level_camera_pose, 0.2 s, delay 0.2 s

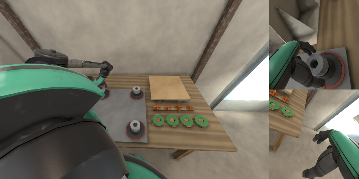R 503 372 -57, 0 100 1, 35 -1 94, 84, tips 15 -3 124, 24 96 125, 6 96 125, -10 40 66, -22 39 59. L -310 516 548, 0 100 0, 91 0 41, 77, tips 15 -1 124, 24 -93 126, 6 -92 125, -10 -40 66, -21 -39 60. Base. Head 45 42. Camera 590, -3 70 71, 100 4 0
R626593236500600501535499594084t500500500i500500500m500500500r500500500l500500500 L423629387500600500591500541077t500500500i500500500m500500500r500500500l500500500 B500500500 E500500

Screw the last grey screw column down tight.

R626593236500600501535499594085m500501500r500500499 L422629387500600500565500576077
